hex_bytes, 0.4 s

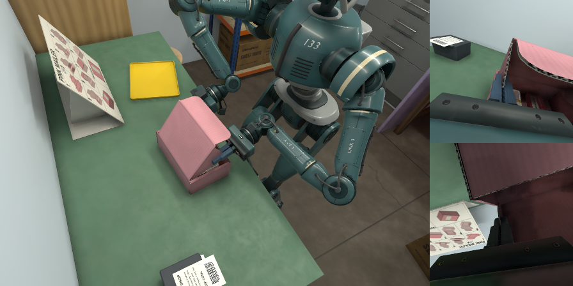R -66 701 660, -80 37 -47, 49 -5 -87, 2. L 49 703 483, -79 20 -58, -60 -4 80, 2. Base. Camera 823, 6 79 61, 100 -7 0

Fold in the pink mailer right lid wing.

7F77D480281180480AD0B8017D480076B8138AFFFF800800800
